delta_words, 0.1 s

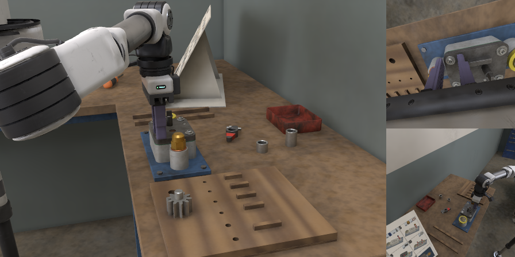R -79 305 786, 0 100 0, -24 0 97, 26. Base. Camera 383, -1 36 93, 100 3 0

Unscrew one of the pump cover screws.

R close 7 B500500500
